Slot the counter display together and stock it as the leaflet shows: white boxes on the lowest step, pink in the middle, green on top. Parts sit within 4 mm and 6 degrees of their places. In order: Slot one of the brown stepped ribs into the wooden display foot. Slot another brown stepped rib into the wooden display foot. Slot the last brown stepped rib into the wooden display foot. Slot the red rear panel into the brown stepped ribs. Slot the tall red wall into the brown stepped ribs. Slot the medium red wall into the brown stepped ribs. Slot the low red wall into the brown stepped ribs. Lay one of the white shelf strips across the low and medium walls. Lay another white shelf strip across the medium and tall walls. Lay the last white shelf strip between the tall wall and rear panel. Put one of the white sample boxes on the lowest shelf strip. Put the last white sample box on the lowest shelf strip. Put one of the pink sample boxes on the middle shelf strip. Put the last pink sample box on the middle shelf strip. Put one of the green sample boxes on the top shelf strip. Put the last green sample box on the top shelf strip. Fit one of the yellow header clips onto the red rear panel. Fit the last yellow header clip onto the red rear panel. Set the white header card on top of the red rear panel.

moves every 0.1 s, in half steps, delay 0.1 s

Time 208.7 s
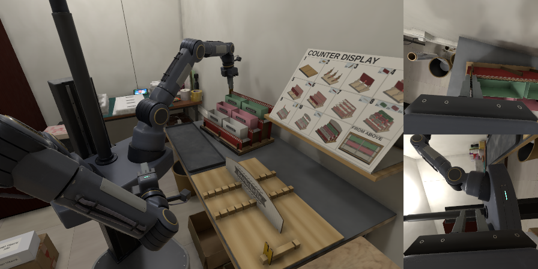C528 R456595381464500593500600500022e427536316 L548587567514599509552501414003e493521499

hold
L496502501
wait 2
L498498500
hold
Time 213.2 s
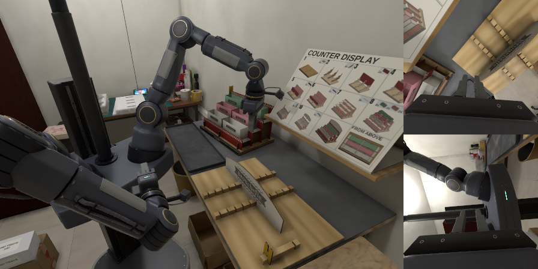C528 R456594380464500593500600500022e427536316 L552593429501600500445501416015e491504468

L485532383495528495500
L485532381495526497500
L487530384495524497500
L488528386495522495500
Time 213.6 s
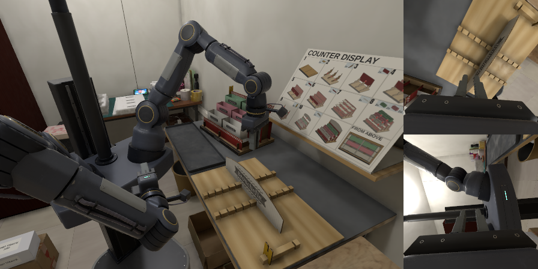C528 R456595381464500593500600500022e427536316 L549600405503600497430500428015e501509459

L490524389495522495500
L489524390495520497500
L489524390495520497500
L489526390495520497500
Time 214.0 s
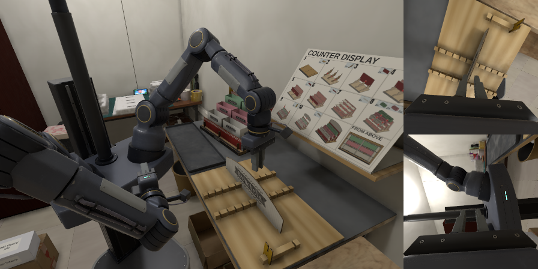C528 R456595381464500593500600500022e427535316 L548606382505600493420500440015e509516446

L489524390495518497500e531546429
L488524386495518497500e526550424
L486524386495518497500e519550420
L488526386495518497500e514552417
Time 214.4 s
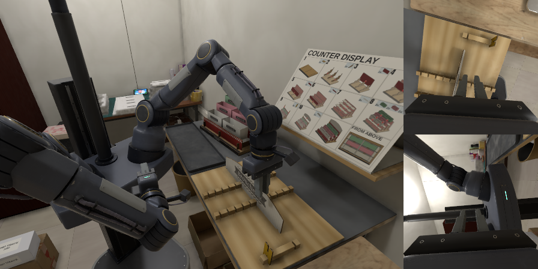C528 R456595380464500593500600500022e427535316 L546611359506599489413500451015e514525430

L489526390493516496500e507554417
L492526404495514497500e502554424
L494526422495510497500e501550436
L497526454497506497500
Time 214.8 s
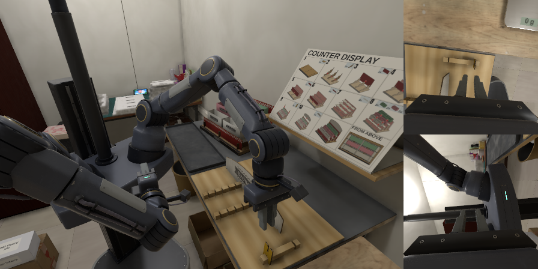C528 R456595380464500593500600500022e427535316 L544617338506599486408500461015e515536415

L498526481
L499516498
L498506501
hold
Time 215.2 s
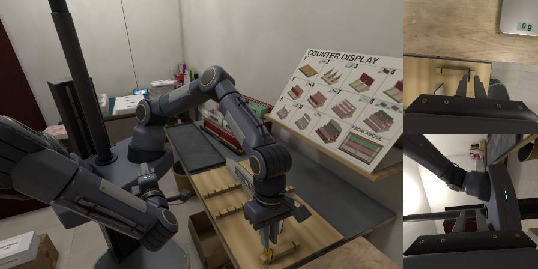C528 R456595380464500593500600500022e427535316 L544621333507599484407501462015e515538413

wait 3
L500498502
L499498504
hold
hold
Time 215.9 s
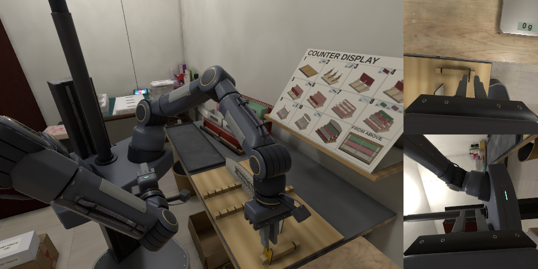C528 R456595380464500593500600500022e427535316 L544621333507599484407501462015e515538413

hold
L501516502
L503534505
L503544505
L500538502
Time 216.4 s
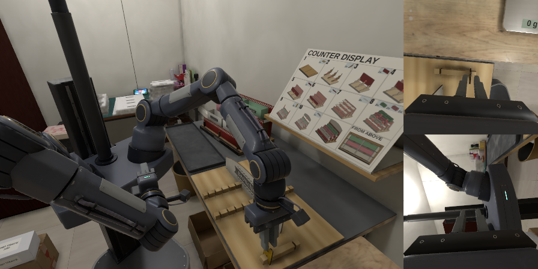C528 R456595380464500593500600500022e427535316 L545627334507599484407501462015e516541412

L498522501
hold
hold
L498498501500500500485
hold
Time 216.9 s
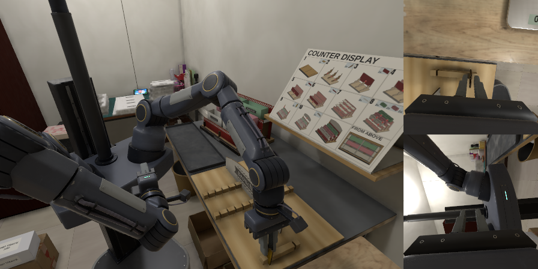C528 R456595380464500593500600500022e427535316 L545630334507599484407501462015e517542412

hold
hold
hold
hold
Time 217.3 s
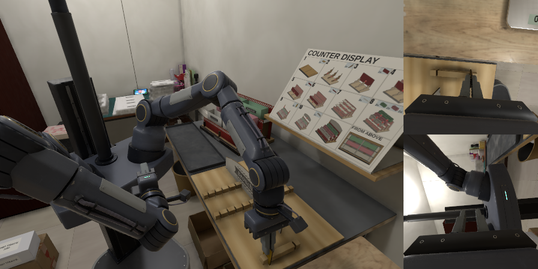C528 R456595380464500593500600500022e427535316 L545630334507599484407501462003e517542412

L498474501
L498450501
L499442506500498500500
L502450517500494500500
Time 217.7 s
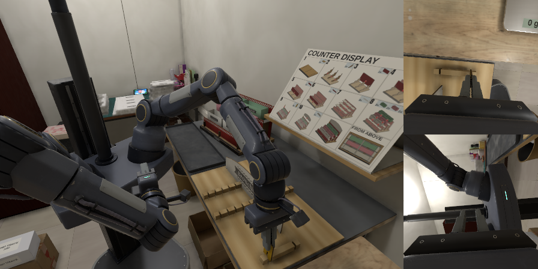C528 R456594380464500593500600500022e427535316 L544623334507599484408500462003e515538413

L508454543500486500500
L514454571500478500500
L518452595500470502500
L521450604501464502500e492448576
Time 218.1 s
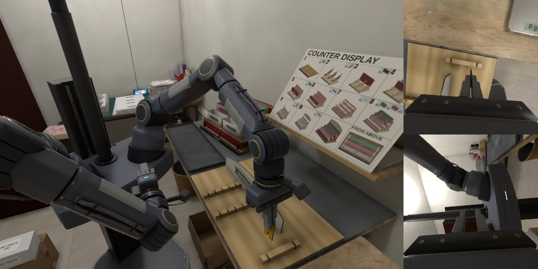C528 R456595380464500593500600500022e427535316 L547614347509598485414500449003e514528424

L522448608503462503500e488452577
L521446612504462501500
L517446609502462500500
L515444608501462502500
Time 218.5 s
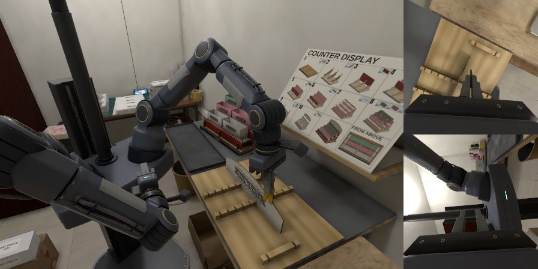C528 R456594380464500593500600500022e427535316 L552603369512599489431500428003e509517440

L513444608503462505500
L511444610505462505500
L507444607505462505500
L505444608503462505500
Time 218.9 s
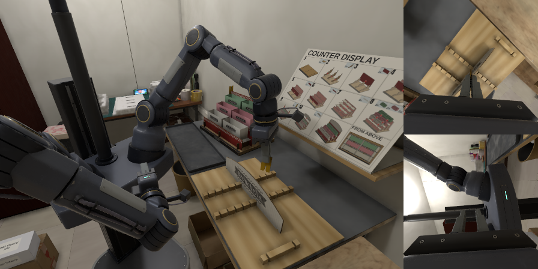C528 R456595380464500593500600500022e427536316 L554592391511599494452500412003e501509453

L503442608502462507500
L504444604504462507500
L510446603504462507500
L514454606502462507500
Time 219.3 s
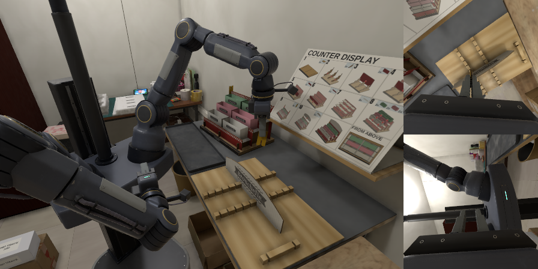C528 R456594381464500593500600500022e427536316 L556581412507600499478500402003e492504462

L521462610501464504500
L528470607500468500500
L535478611500468498500
L540482610500470498500
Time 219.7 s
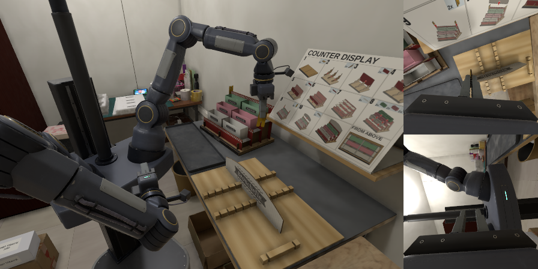C528 R456594381464500593500600500022e427536316 L561574435506600500502500400003e487502467

L544484609501472496500
L548488608501472496500
L552494611503472495500
L553500607503474495500
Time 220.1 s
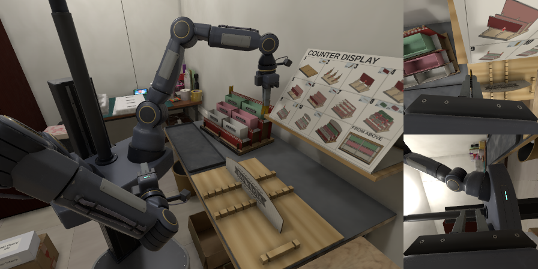C528 R456595381464500593500600500022e427536316 L571572457508600502523500403003e490504469

L553498605504474493500
L553498605502474492500e539528518
L551498605502474492500
L551502607504476493500
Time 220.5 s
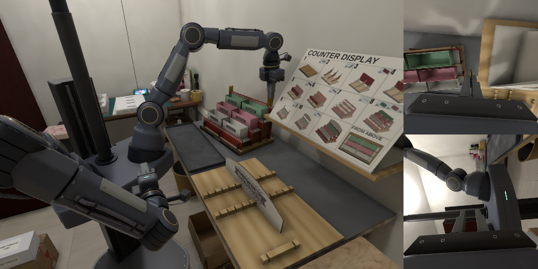C528 R456594381464500593500600500022e427535316 L583572479511599505540500409003e498509472

L548504594504478493500
L539510577503482495500
L522518544503490497500
L506524518503496497500
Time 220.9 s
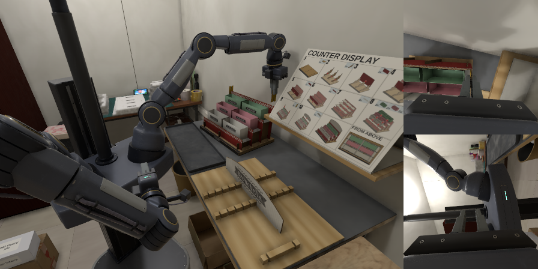C528 R457595381464500593500600500022e427536316 L591575495514599509551501414003e506517474

L497516503
L496504501
hold
hold
hold
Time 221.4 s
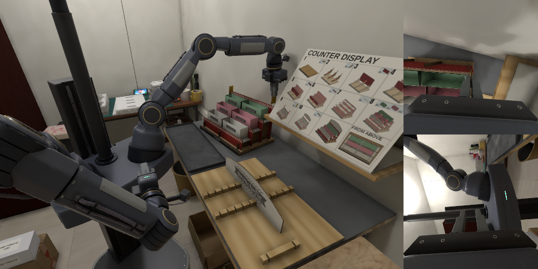C528 R456595381464500593500600500022e427536316 L591577496515598510552501414003e505517475

hold
hold
L495496497
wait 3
L498508501
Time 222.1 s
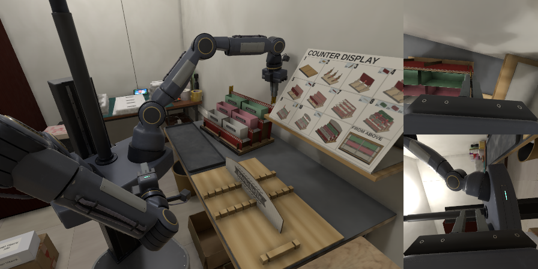C528 R456595381464500593500600500022e427536316 L591577495515598510552501414003e505517475

L496516501
L496520501
L496518501
L496520499
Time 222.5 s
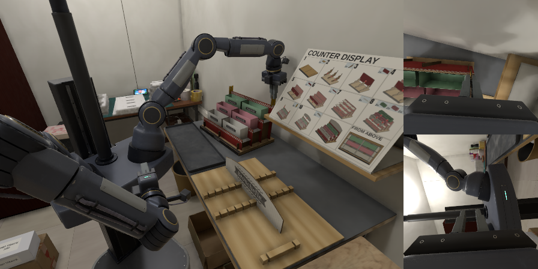C528 R456595381464500593500600500022e427536316 L591581495515598510552501414003e505517475

L496522499
L496520501
L496516501
L496514499
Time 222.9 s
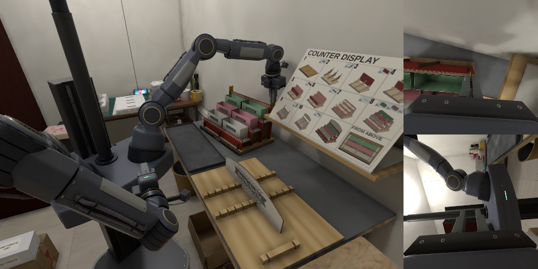C528 R456595381464500593500600500022e427536316 L591586496514598510552501414003e506517475

L496510499
L496506499
hold
hold
hold
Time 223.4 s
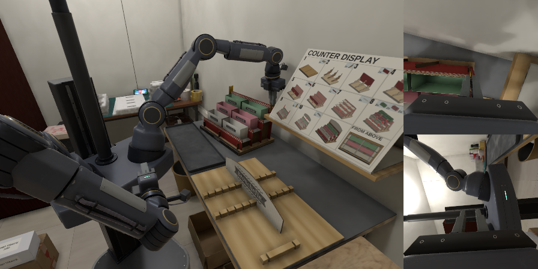C528 R456595381464500593500600500022e427536316 L591587495515598510552501414003e506517475

L498500500500500500514
L498500500500500500512
hold
hold
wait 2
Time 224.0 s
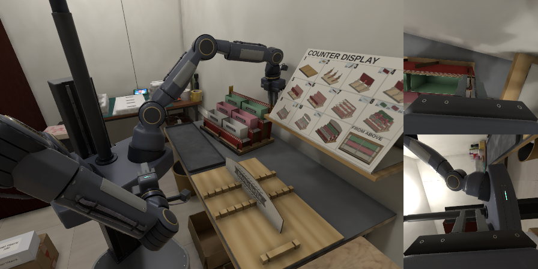C528 R456595381464500593500600500022e427536316 L591588495515598510552501414015e506517475

hold
hold
L496476501
L494454499
L488448489498504500500
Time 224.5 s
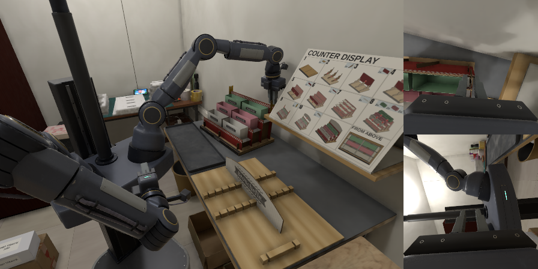C528 R456594381464500593500600500022e427536316 L591583495515598510552501414015e505516475

L477460474498510501500
L461462448500522502500
L447460422499532504500
L438458407499538504500
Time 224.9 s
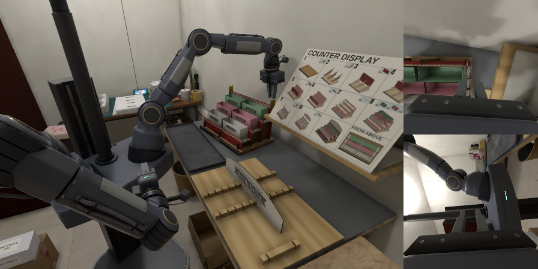C528 R456594381464500593500600500022e427536316 L584575485515599507539500408015e497510473

L434464406499540504500
L434470404499540504500
L437476403499540506500
L443482402499540506500
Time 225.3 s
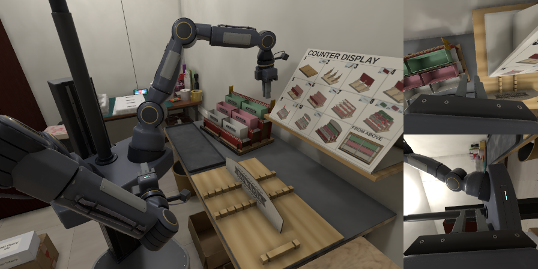C528 R456594381464500593500600500022e427536316 L572569466513599502512501401015e486502471

L450488400499542506500
L456498399501540506500
L464508401500540508500
L471522398500540508500
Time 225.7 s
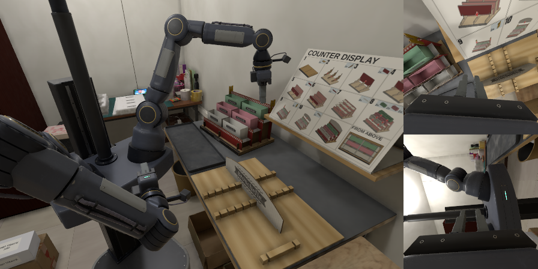C528 R456595381464500593500600500022e427536316 L563569445509600499483501401015e483501470

L477536400501540506500
L480548401501540504500e541518483
L483554399501542504500
L486558402501540504500
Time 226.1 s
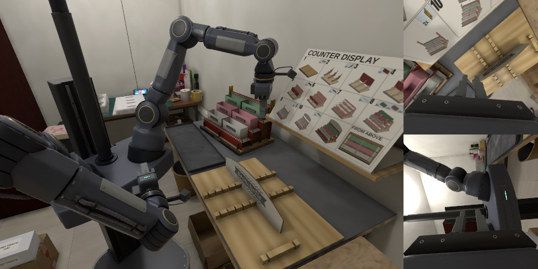C528 R456595381464500593500600500022e427536316 L559578425504600499455501411015e491504466

L489560401501540502500
L485564400501542502500
L480564401501542502500
L479562400501540502500
